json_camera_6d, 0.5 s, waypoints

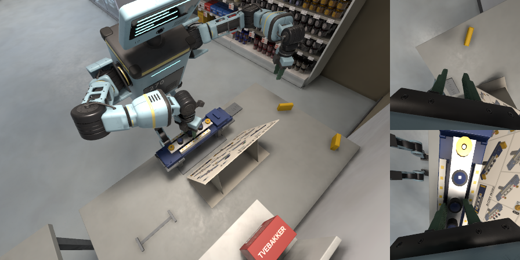R -24 14 831, 7 55 83, 87 38 -33, 38. L 434 -292 934, 8 55 83, 4 83 -55, 36. Base. Camera 887, -7 -56 -83
{"right": {"position": [-0.024, 0.014, 0.831], "rotation": [0.497, -0.739, 0.454, 0.865, 0.381, -0.325], "gripper": 0.038}, "left": {"position": [0.434, -0.292, 0.934], "rotation": [0.996, -0.077, -0.043, 0.040, 0.832, -0.554], "gripper": 0.036}, "base": [0.000, 0.000, 0.000]}

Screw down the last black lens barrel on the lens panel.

{"right": {"position": [-0.023, 0.013, 0.832], "rotation": [-0.589, -0.649, 0.482, 0.805, -0.520, 0.284], "gripper": 0.038}, "left": {"position": [0.434, -0.292, 0.934], "rotation": [0.996, -0.077, -0.043, 0.040, 0.832, -0.554], "gripper": 0.036}, "base": [0.000, 0.000, 0.000]}
